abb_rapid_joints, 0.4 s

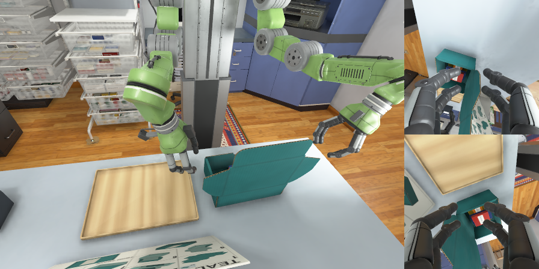R joints 7 11 74 17 73 -139 -113, 565 -179 1063, -9 33 -94, -95 24 17, 45, tips 19 -32 147, 18 30 147, -18 30 147, -18 -29 147. L joints 17 18 59 30 88 -149 -107, 587 242 1085, 0 -43 -90, 94 30 -15, 39, tips 18 27 147, 18 -27 146, -18 -28 146, -18 27 147. Torso joints 828. Base. Camera 955 -227 1500, -74 16 -65, 17 98 5
T_ROB_R: MoveAbsJ [7.4,10.8,73.9,17.4,73.3,-139.5,-112.8], vmax, fine, tool0;
T_ROB_R: g_MoveTo 45.3;
T_ROB_R: Set_thumb [18.6,-31.6,146.8];
T_ROB_R: Set_index [18.4,29.7,146.9];
T_ROB_R: Set_middle [-18.4,29.6,147.0];
T_ROB_R: Set_ring [-18.4,-29.2,146.7];
T_ROB_L: MoveAbsJ [16.9,18.4,58.9,30.3,87.7,-148.8,-106.8], vmax, fine, tool0;
T_ROB_L: g_MoveTo 38.7;
T_ROB_L: Set_thumb [18.4,27.5,146.8];
T_ROB_L: Set_index [18.4,-27.2,146.5];
T_ROB_L: Set_middle [-18.4,-27.5,146.5];
T_ROB_L: Set_ring [-18.4,27.2,146.6];
Set_torso [827.7];
Set_base [0.0,0.0,0.0];

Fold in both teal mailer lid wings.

T_ROB_R: MoveAbsJ [9.2,40.8,42.1,15.1,75.1,-136.0,-135.8], vmax, fine, tool0;
T_ROB_R: g_MoveTo 38.9;
T_ROB_R: Set_thumb [18.6,-27.9,146.9];
T_ROB_R: Set_index [18.4,27.8,147.0];
T_ROB_R: Set_middle [-18.4,27.9,147.1];
T_ROB_R: Set_ring [-18.4,-28.4,146.8];
T_ROB_L: MoveAbsJ [14.7,31.3,43.9,29.9,85.2,-147.1,-121.3], vmax, fine, tool0;
T_ROB_L: g_MoveTo 39.2;
T_ROB_L: Set_thumb [18.4,27.6,146.8];
T_ROB_L: Set_index [18.4,-27.9,146.4];
T_ROB_L: Set_middle [-18.4,-27.6,146.4];
T_ROB_L: Set_ring [-18.4,27.9,146.5];
Set_base [-0.1,0.1,0.0];
